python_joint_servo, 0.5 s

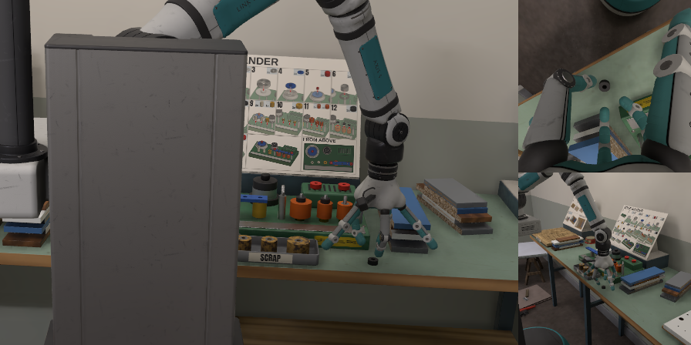R joints 61 52 99 0 28 -62, 315 -466 9, 0 0 -100, 100 1 0, 51, tips 0 -33 146, 111 -36 131, 20 27 147, -20 27 146, -112 -37 130. Torso joints 830. Base. Camera -1178 -19 646, 94 -12 -31, -11 -99 5
arm.servo_j([1.071, 0.908, 1.735, 0.006, 0.496, -1.081])
arm.gripper.move(0.051)
arm.move_thumb(0.000, -0.033, 0.146)
arm.move_index(0.111, -0.036, 0.131)
arm.move_middle(0.020, 0.027, 0.147)
arm.move_ring(-0.020, 0.027, 0.146)
arm.move_little(-0.112, -0.037, 0.130)
torso.move(0.830)
base.move(0.000, 0.000, 0.000)

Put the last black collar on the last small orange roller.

arm.servo_j([1.070, 0.934, 1.721, 0.000, 0.485, -1.084])
arm.gripper.move(0.048)
arm.move_thumb(0.000, -0.031, 0.146)
arm.move_index(0.113, -0.037, 0.128)
arm.move_middle(0.018, 0.024, 0.147)
arm.move_ring(-0.018, 0.025, 0.146)
